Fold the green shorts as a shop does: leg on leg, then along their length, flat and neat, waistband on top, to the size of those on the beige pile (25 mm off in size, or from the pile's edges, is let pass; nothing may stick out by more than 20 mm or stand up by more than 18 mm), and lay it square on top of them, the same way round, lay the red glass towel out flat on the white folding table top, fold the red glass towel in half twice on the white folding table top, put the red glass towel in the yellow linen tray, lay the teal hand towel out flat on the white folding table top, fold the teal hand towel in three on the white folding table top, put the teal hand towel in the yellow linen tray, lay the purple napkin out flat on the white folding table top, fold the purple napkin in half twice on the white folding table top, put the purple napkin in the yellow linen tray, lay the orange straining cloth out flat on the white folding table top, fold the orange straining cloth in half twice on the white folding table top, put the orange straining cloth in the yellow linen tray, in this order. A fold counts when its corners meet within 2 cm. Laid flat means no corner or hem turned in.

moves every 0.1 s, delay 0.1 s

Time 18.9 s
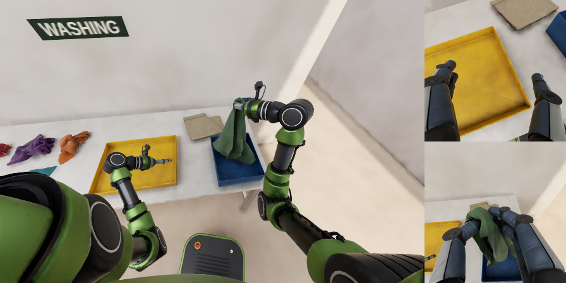C552 R535591374486544589599500515000t500485643i512497644m488496645e560644286 L424674359509571570596513474126t500575645i512426647m488426647e447658255 E508552

R492455504513500502500
R491455504513500503500
R490455505513500503500
R490456505512500502500
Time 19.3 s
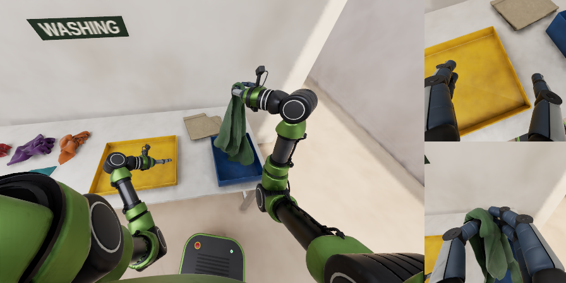C552 R532576377485530594599500515000t500485643i512497644m488496645e558639293 L424674359509571570596513474126t500575645i512426647m488426647e447658255 E508552

R492463504511500502500
R494471502509500501500
R496482500
hold
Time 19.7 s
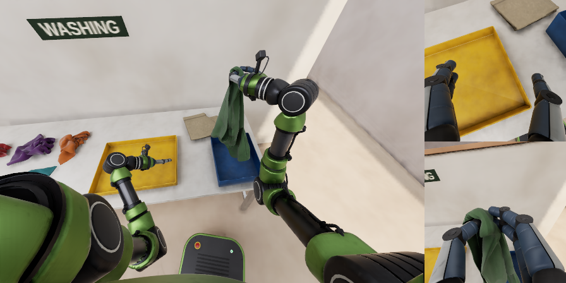C552 R529563378485518597599500515000t500485643i512497644m488496645e556635298 L424674359509571570596513474126t500575645i512426647m488426647e447658255 E508552

hold
R501499498
hold
hold
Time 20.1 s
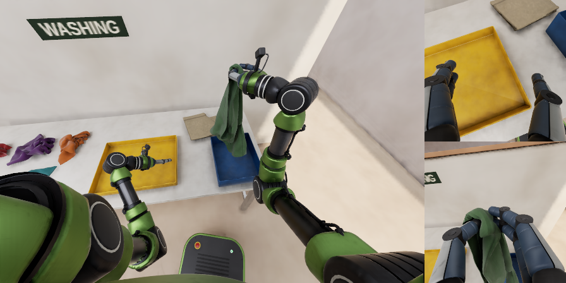C552 R528562378485517597599500515000t500485643i512497644m488496645e556634299 L424674359509571570596513474126t500575645i512426647m488426647e447658255 E508552

hold
hold
hold
hold
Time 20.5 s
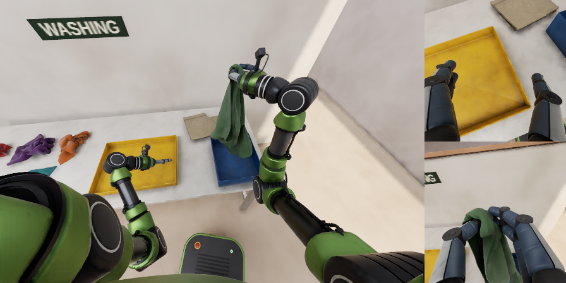C552 R528562378485517597599500515000t500485643i512497644m488496645e556634299 L424674359509571570596513474126t500575645i512426647m488426647e447658255 E508552

hold
hold
hold
hold
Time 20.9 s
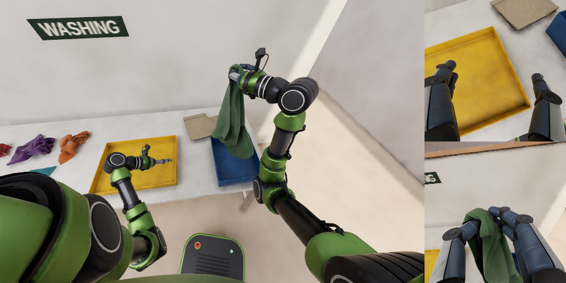C552 R528562378485517597599500515000t500485643i512497644m488496645e556634299 L424674359509571570596513474126t500575645i512426647m488426647e447658255 E508552

hold
hold
hold
hold
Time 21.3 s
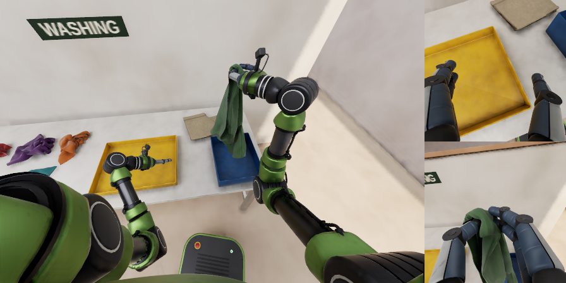C552 R528562378485517597599500515000t500485643i512497644m488496645e556634299 L424674359509571570596513474126t500575645i512426647m488426647e447658255 E508552

hold
hold
hold
hold
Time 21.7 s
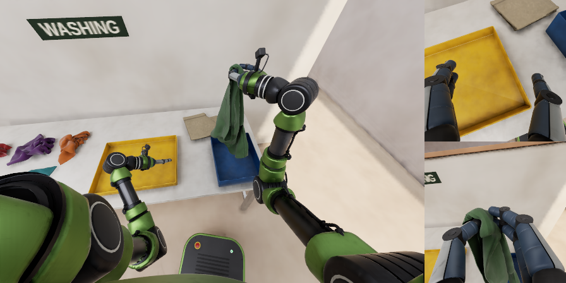C552 R528562378485517597599500515000t500485643i512497644m488496645e556634299 L424674359509571570596513474126t500575645i512426647m488426647e447658255 E508552

hold
hold
hold
hold
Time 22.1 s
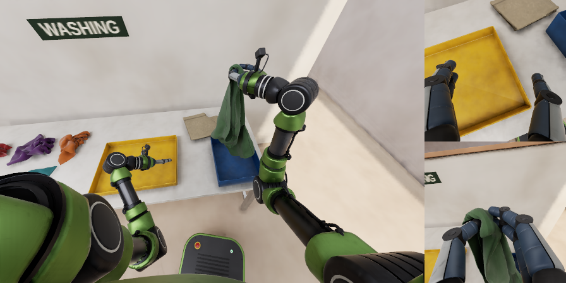C552 R528562378485517597599500515000t500485643i512497644m488496645e556634299 L424674359509571570596513474126t500575645i512426647m488426647e447658255 E508552

hold
hold
hold
hold
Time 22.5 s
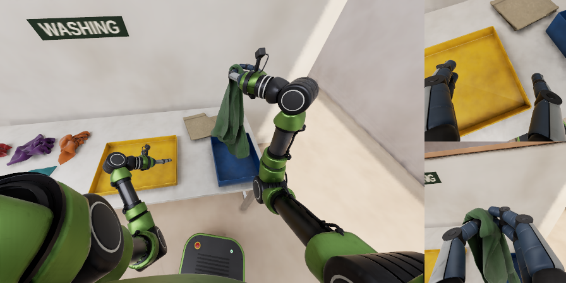C552 R528562378485517597599500515000t500485643i512497644m488496645e556634299 L424674359509571570596513474126t500575645i512426647m488426647e447658255 E508552

hold
hold
B500501501
B501507505
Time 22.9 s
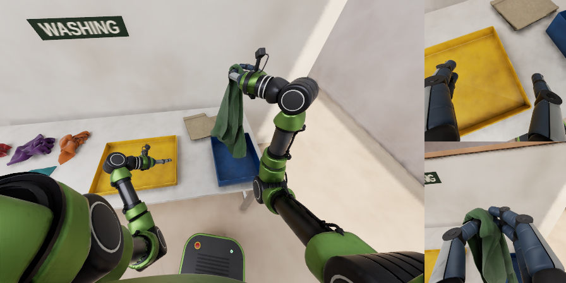C552 R528562378485517597599500515000t500485643i512497644m488496645e556634299 L424674359509571570596513474126t500575645i512426647m488426647e447658255 E508552

B502517512
B504529519
B505540526
B505549533
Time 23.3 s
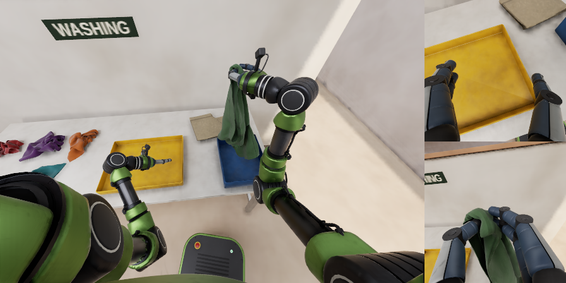C552 R522562378485517597599500515000t500485643i512497644m488496645e550634298 L417674359509571570596513474126t500575645i512426647m488426647e441658255 E508552

B506555538
B506559540
B506560540
B506559539
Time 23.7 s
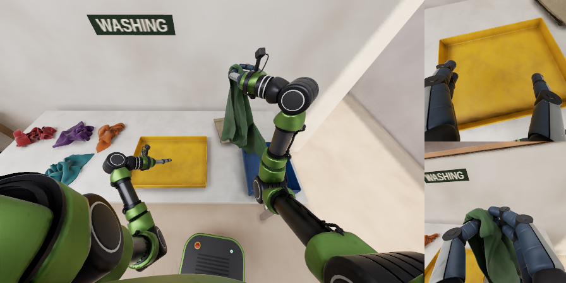C552 R525565376484517597599500516000t500485643i512497644m488496645e558637295 L421677356509571570596513475126t500575645i512426647m488426647e449661252 E508552

B506555537
B505549534
B504540528
B504531521
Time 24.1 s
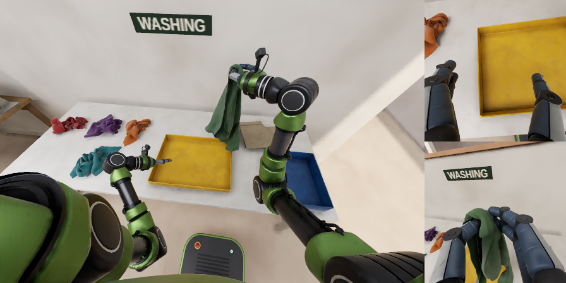C552 R519567379484517597599500517000t500485643i512497644m488496645e552638298 L416679358509571570596512476126t500575645i512426647m488426647e444662254 E508552

B503520513
B501508506
B500503501
B501506500
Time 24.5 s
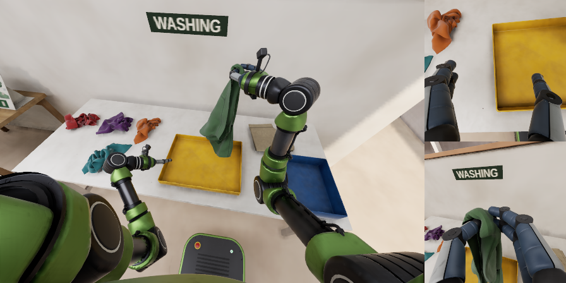C553 R526563375485517597599500515000t500485643i512497644m488496645e555635295 L423676356510571570596512474126t500575645i512426647m488426647e446659251 E508552

B501511500
B501516500
B502522500
B503527500
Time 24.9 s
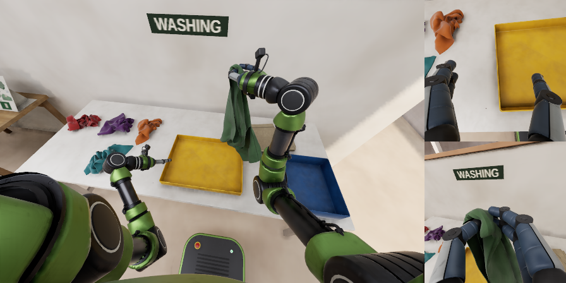C553 R523563376485517597599500515000t500485643i512497644m488496645e551635296 L419675356509571570596513474126t500575645i512426647m488426647e442659252 E508552

B503531500
B504535499
B504539499
B504543500
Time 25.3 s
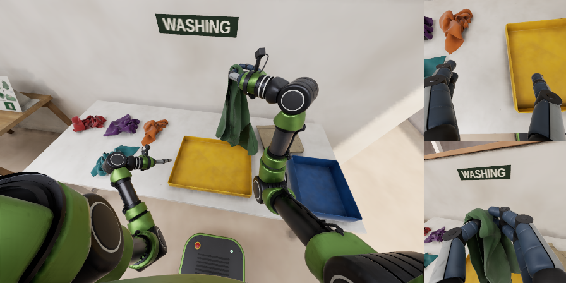C552 R528558378486517597599500514000t500485643i512497644m488496645e557629298 L424669360510571570596513473126t500575645i512426647m488426647e448654255 E508552

B504547501
B505551500
B505554500
B506557500
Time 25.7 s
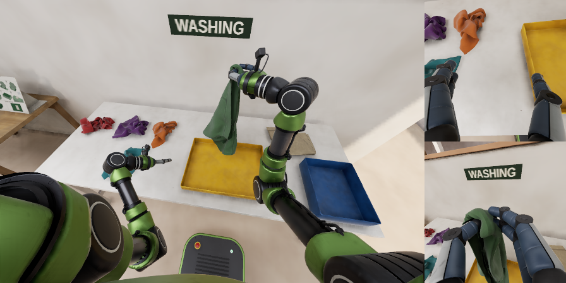C552 R523563376486517597599500514000t500485643i512497644m488496645e552635296 L419675358510571570596513473126t500575645i512426647m488426647e443659253 E508552

B506559500
B506561500
B506563500
B506566500
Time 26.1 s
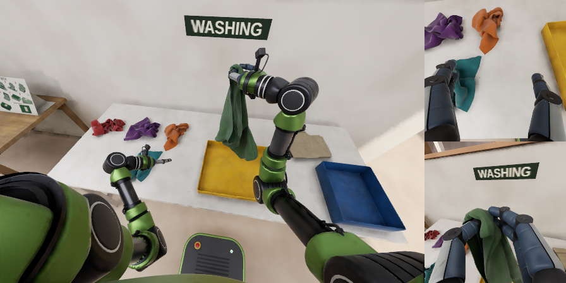C552 R522562380485517597599500515000t500485643i512497644m488496645e552634299 L418674361510571570596513474126t500575645i512426647m488426647e443658256 E508552

B506567500
B507568500
B507568500
B507569500
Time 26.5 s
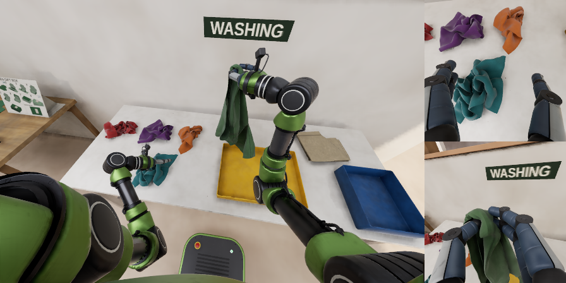C552 R521561378485517597599500515000t500485643i512497644m488496645e552632297 L417673359510571570596513474126t500575645i512426647m488426647e443657254 E508552

B506569500
B506568500
B507567500
B507566500
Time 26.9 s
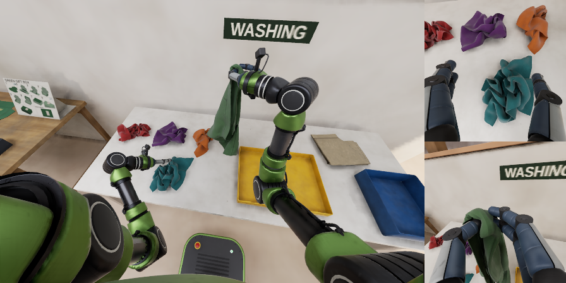C552 R520559378486517598599500514000t500485643i512497644m488496645e551631297 L416672360510571570596513473126t500575645i512426647m488426647e442655255 E508552

B506565500
B506563500
B506561500
B506559500
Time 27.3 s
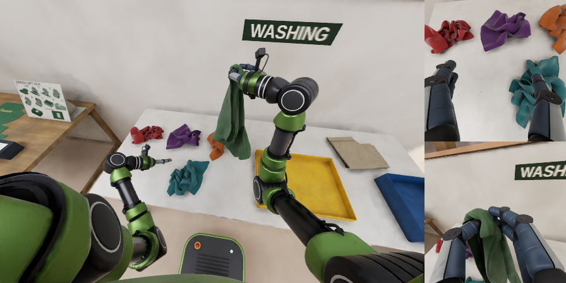C552 R522562379485517597599500515000t500485643i512497644m488496645e553633298 L418674359510571570596513474126t500575645i512426647m488426647e444658254 E508552

B505556500
B505553500
B505549500
B505546500
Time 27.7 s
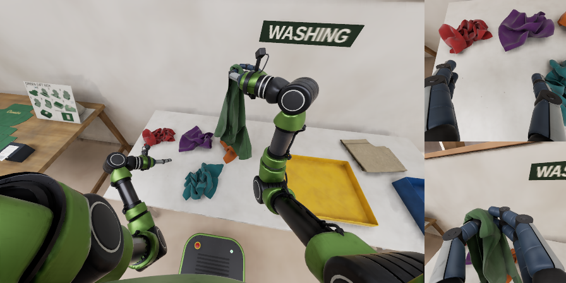C552 R524560377486517597599500515000t500485643i512497644m488496645e554632297 L420672359510571570596512473126t500575645i512426647m488426647e445656254 E508552

B504542500
B503538500
B503533500
B503529500
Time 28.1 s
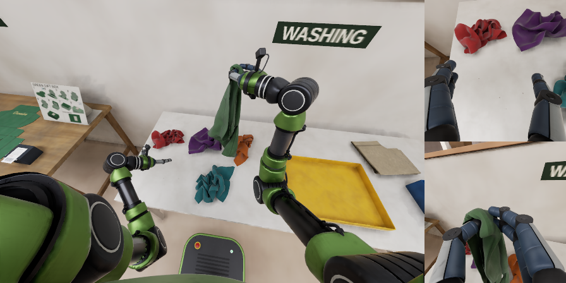C552 R525557380485517597599500515000t500485643i512497644m488496645e555629299 L422669360510571570596512474126t500575645i512426647m488426647e446653256 E508552

B503525500
B502520500
B501515500
B501510500
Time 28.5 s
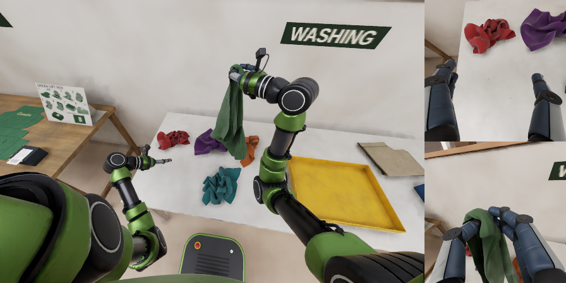C553 R526565373487517598599500513000t500485643i512497644m488496645e553637292 L422677356511571569595512472126t500575645i512426647m488426647e444661251 E508552

B501506500
hold
hold
hold
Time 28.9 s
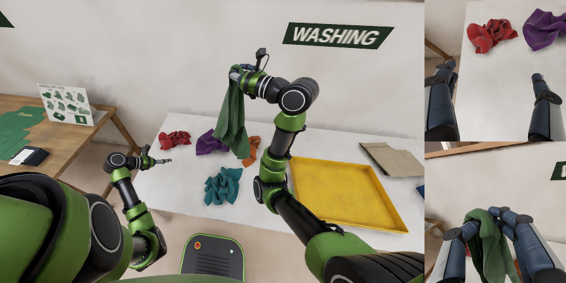C553 R524562376486517597599500515000t500485643i512497644m488496645e551634296 L420674357510571570596513473126t500575645i512426647m488426647e443658253 E508552

hold
hold
hold
hold
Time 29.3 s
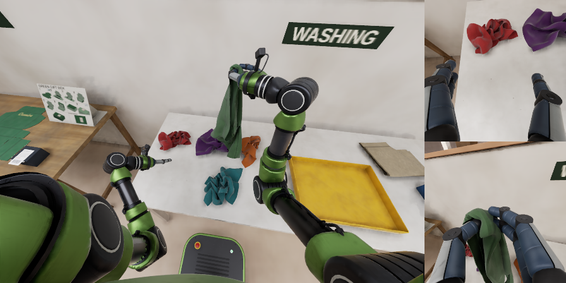C553 R524562376486517597599500515000t500485643i512497644m488496645e551634296 L420674358510571570596513474126t500575645i512426647m488426647e442658253 E508552

hold
hold
hold
hold
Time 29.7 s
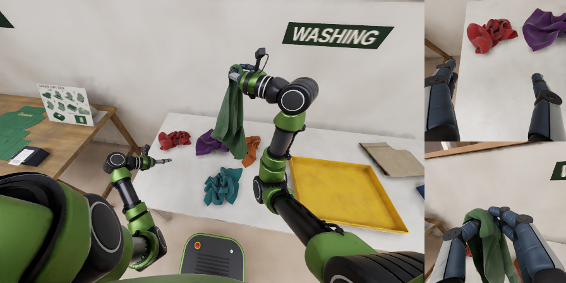C553 R524562376486517597599500515000t500485643i512497644m488496645e551634296 L420674358510571570596513474126t500575645i512426647m488426647e442658253 E508552

hold
hold
hold
hold
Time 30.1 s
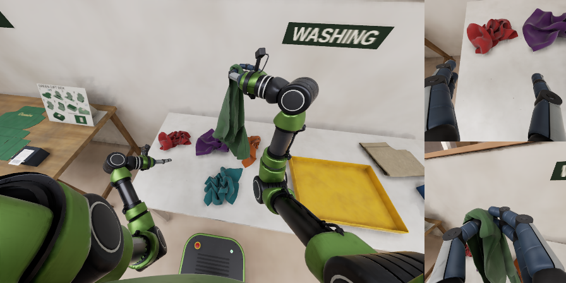C553 R524562376486517597599500515000t500485643i512497644m488496645e551634296 L420674358510571570596513474126t500575645i512426647m488426647e442658253 E508552

hold
hold
hold
hold
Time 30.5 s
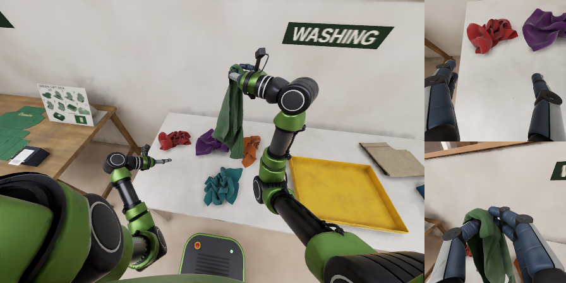C553 R524562376486517597599500515000t500485643i512497644m488496645e551634296 L420674358510571570596513474126t500575645i512426647m488426647e442658253 E508552

hold
hold
hold
hold
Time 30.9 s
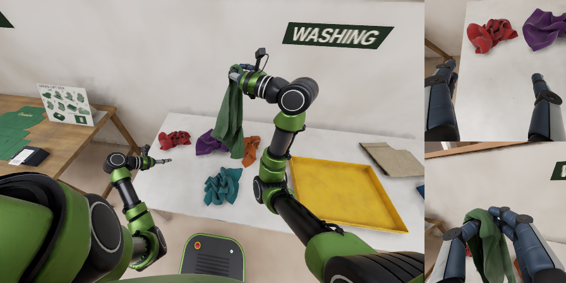C553 R524562376486517597599500515000t500485643i512497644m488496645e551634296 L420674358510571570596513474126t500575645i512426647m488426647e442658253 E508552

hold
hold
hold
hold
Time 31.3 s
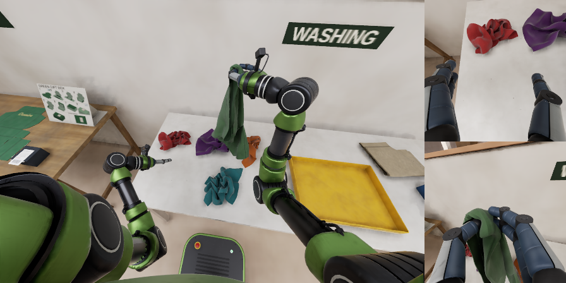C553 R524562376486517597599500515000t500485643i512497644m488496645e551634296 L420674358510571570596513474126t500575645i512426647m488426647e442658253 E508552

hold
hold
hold
hold
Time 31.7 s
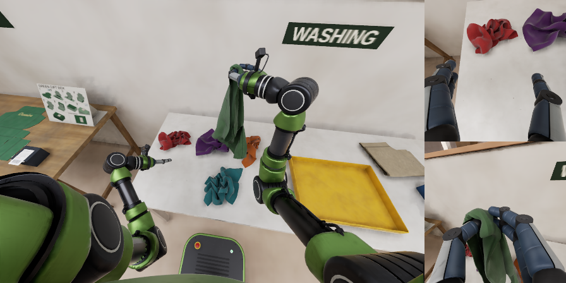C553 R524562376486517597599500515000t500485643i512497644m488496645e551634296 L420674358510571570596513474126t500575645i512426647m488426647e442658253 E508552

hold
hold
hold
hold
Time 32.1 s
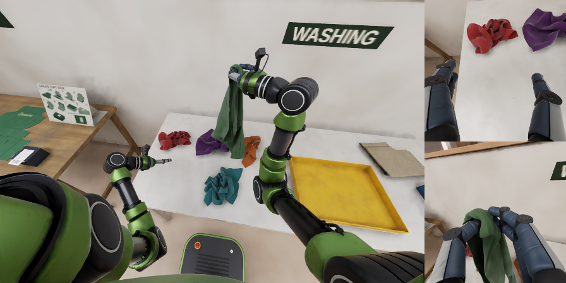C553 R524562376486517597599500515000t500485643i512497644m488496645e551634296 L420674358510571570596513474126t500575645i512426647m488426647e442658253 E508552

hold
hold
hold
hold
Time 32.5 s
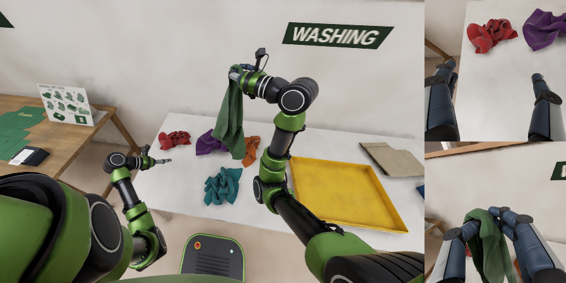C553 R524562376486517597599500515000t500485643i512497644m488496645e551634296 L420674358510571570596513474126t500575645i512426647m488426647e442658253 E508552

hold
hold
hold
hold
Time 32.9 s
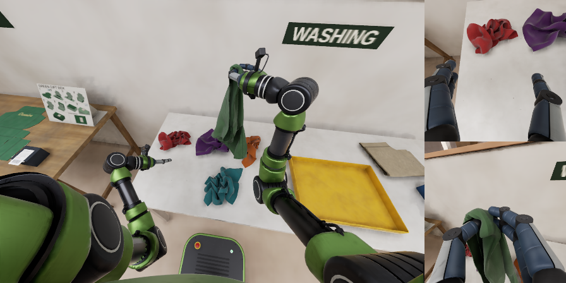C553 R524562376486517597599500515000t500485643i512497644m488496645e551634296 L420674358510571570596513474126t500575645i512426647m488426647e442658253 E508552

hold
hold
hold
hold
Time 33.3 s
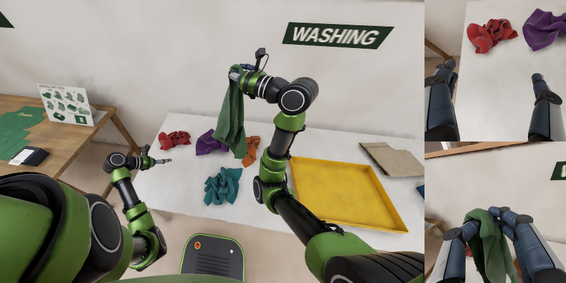C553 R524562376486517597599500515000t500485643i512497644m488496645e551634296 L420674358510571570596513474126t500575645i512426647m488426647e442658253 E508552

hold
hold
hold
hold
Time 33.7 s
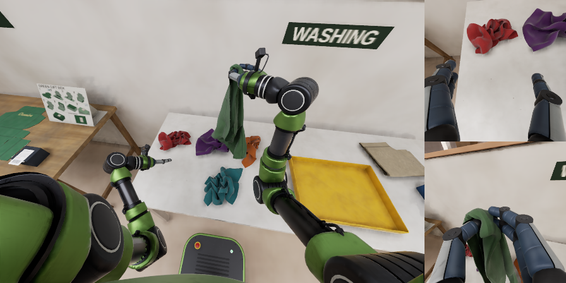C553 R524562376486517597599500515000t500485643i512497644m488496645e551634296 L420674358510571570596513474126t500575645i512426647m488426647e442658253 E508552

hold
hold
hold
hold
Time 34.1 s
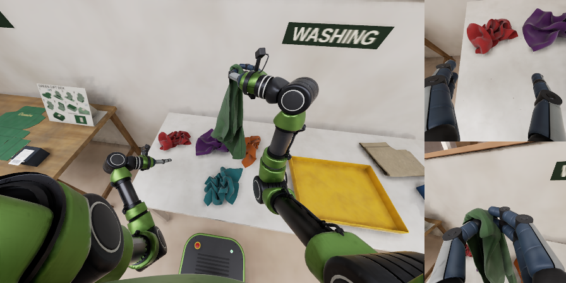C553 R524562376486517597599500515000t500485643i512497644m488496645e551634296 L420674358510571570596513474126t500575645i512426647m488426647e442658253 E508552

hold
hold
hold
hold
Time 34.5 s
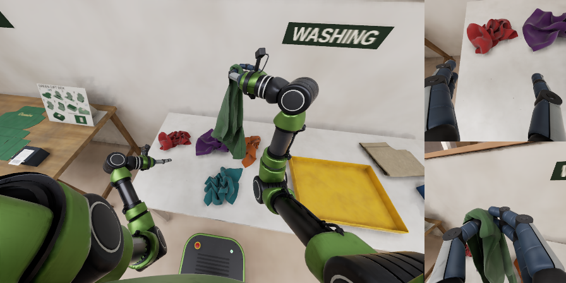C553 R524562376486517597599500515000t500485643i512497644m488496645e551634296 L420674358510571570596513474126t500575645i512426647m488426647e442658253 E508552

hold
hold
hold
hold
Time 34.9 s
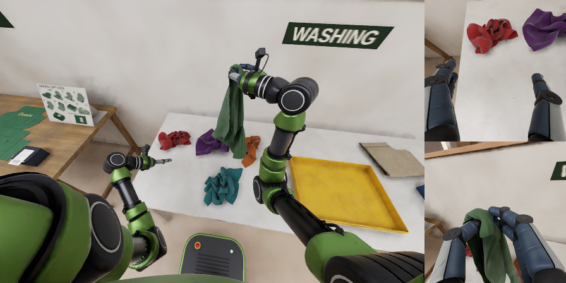C553 R524562376486517597599500515000t500485643i512497644m488496645e551634296 L420674358510571570596513474126t500575645i512426647m488426647e442658253 E508552

hold
hold
hold
hold
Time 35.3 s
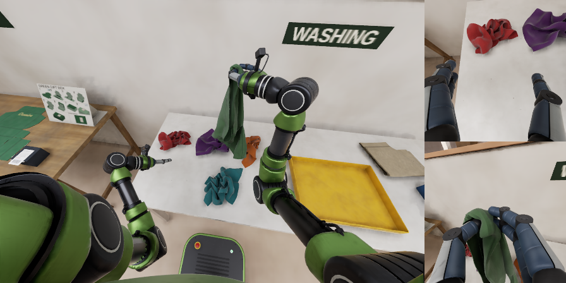C553 R524562376486517597599500515000t500485643i512497644m488496645e551634296 L420674358510571570596513474126t500575645i512426647m488426647e442658253 E508552

R507499497 L508499497499500500500
R514499495 L517499494497499500500
R524499493 L530499491495498499500
R531499491 L539499489493497499500
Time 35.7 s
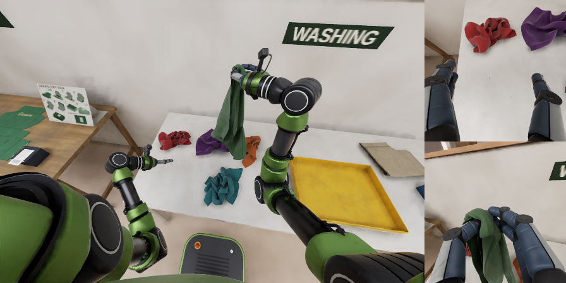C553 R527562376486517597599500515000t500485643i512497644m488496645e552634296 L423674357509573568596512474126t500575645i512426647m488426647e443658252 E508552

R536499490 L546499488492497499500
R537498489 L547499487492497499500
R537498488 L548500487492498499500
R537498487 L547501487492497499500
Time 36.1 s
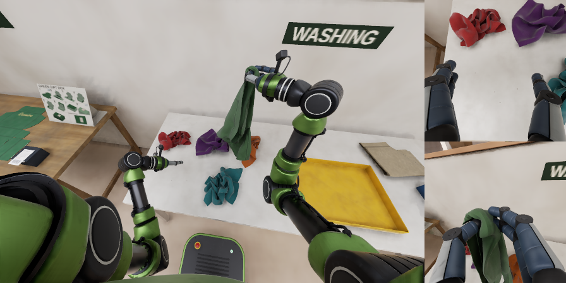C553 R538562373486517597599500515000t500485643i512497644m488496645e560635295 L438674353508579561597509477126t500575645i512426647m488426647e445658247 E508552

R536498487 L546502487492497499500
R536498487 L546503486492497498500
R536498486 L546503486491497498500
R537498486 L546504487491497498500
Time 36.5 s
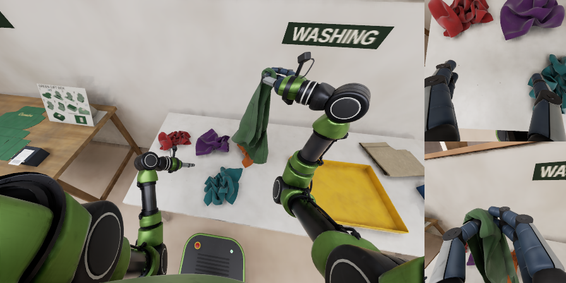C553 R551562369486517597599500515000t500485643i512497644m488496645e569635294 L455675348506584553598505480126t500575645i512426647m488426647e446658242 E508552

R537499485 L546505487491498499500
R537499485 L545505487491497499500
R537499485 L545505488491497498500
R538499484 L545506488491497498500t500499500i500501500m500501500
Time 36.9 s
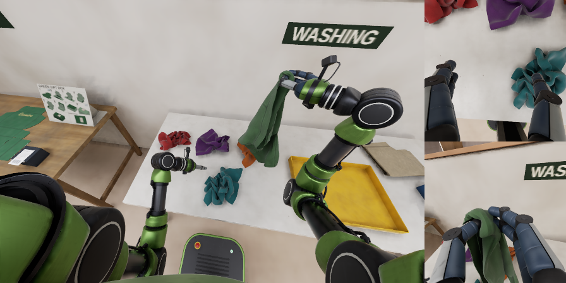C553 R564562364486517597599500515000t500485643i512497644m488496645e578635290 L471677344505590543599503483126t500575645i512426647m488426647e444658242 E508552

R538499484 L544508488490498499500t500495502i500504502m500504502
R537499483 L543511488489499500500t500498500i500502500m500502500
R535499482 L542515488489500501500t500494503i500505502m500505502
R534499481 L541520489489500501500t500499499i500501499m500501499
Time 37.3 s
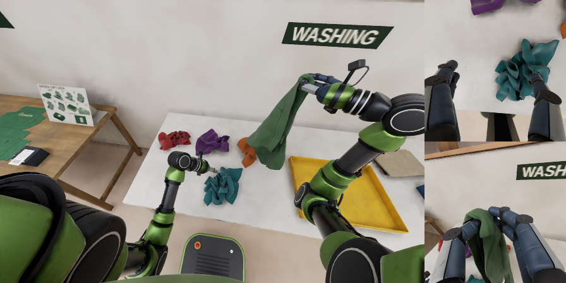C553 R578562359485517597599500515000t500485643i512497644m488496645e588634286 L486681340504595532599500486126t500572646i512429647m488429647e443658246 E508552

R532499481 L539524489489500501500t500492502i500505501m500505501
R531499481 L537527490489500501500t500501498i500500499m500500499
R530499481 L536529490490501501500t500496501i500503501m500503501
R529499481 L534529490490501500500t500489502i500509502m500509502
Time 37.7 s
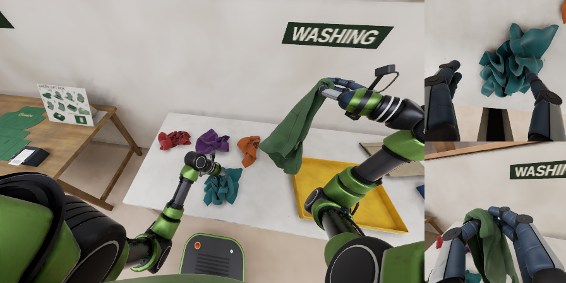C553 R589562353485517597599500515000t500485643i512497644m488496645e595634281 L500690336502598519599501486119t500568647i512432648m488432648e445658252 E508552

R524498483 L528525491492500500500t500499500i500501500m500501500
R518498486 L521519493494500500500t500495501i500504501m500504501
R510498492 L512511496496500500500t500509497i500494498m500494498
hold
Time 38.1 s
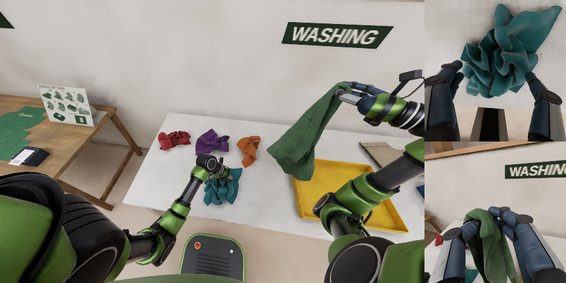C553 R598562347486517597599500515000t500485643i512497644m488496645e601633276 L510698333501600510599500486110t500563648i512436649m488436649e448658256 E508552

R499499498
hold
hold
hold
